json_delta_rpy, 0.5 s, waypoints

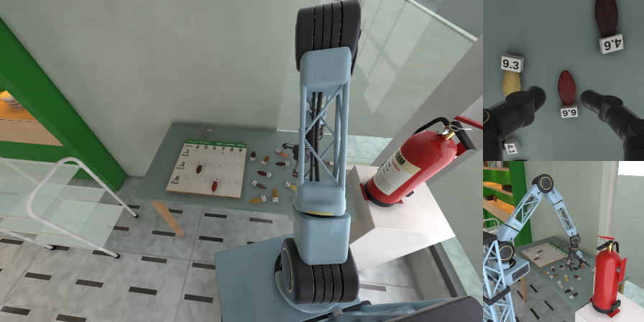R 555 -247 78, 0 0 -100, 82 -57 0, 38, tips 0 -32 176, 30 123 159, 0 29 178, -30 125 157. Camera 14 186 916, 61 -14 -78, -23 -97 0

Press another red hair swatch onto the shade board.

{"arm": {"position": {"x": -23.4, "y": -56.2, "z": -10.0}, "rotation": {"roll": -0.3, "pitch": 0.2, "yaw": 8.8}, "thumb": {"thumb_x": 0.0, "thumb_y": 0.1, "thumb_z": 0.1}, "index": {"index_x": 0.0, "index_y": 1.9, "index_z": -1.8}, "middle": {"middle_x": 0.0, "middle_y": 0.1, "middle_z": -0.1}, "ring": {"ring_x": 0.0, "ring_y": -0.3, "ring_z": 0.5}}}
